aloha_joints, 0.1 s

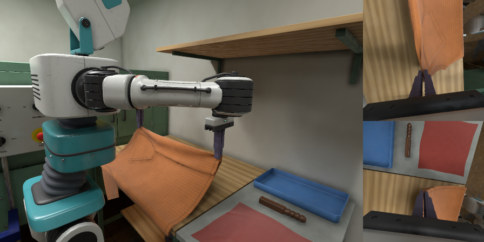R joints 90 55 -92 100 -92 86 -45, 484 -286 956, 4 0 -100, -100 0 -4, 4. L joints 113 55 -124 94 -77 75 -56, 484 338 956, 0 0 -100, -100 0 0, 7. Torso joints 400. Base. Camera -134 -727 1257, 66 72 -21, 74 -67 3
[1.979, 0.952, -2.168, 1.644, -1.346, 1.303, -0.981, 0.05, 1.579, 0.957, -1.609, 1.737, -1.601, 1.506, -0.792, 0.03, 0.400, 0.000, 0.000, 0.000]

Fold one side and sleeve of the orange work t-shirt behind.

[1.985, 0.959, -2.169, 1.655, -1.351, 1.304, -0.976, 0.06, 1.581, 0.963, -1.608, 1.747, -1.602, 1.507, -0.787, 0.03, 0.400, 0.032, 0.000, 0.000]
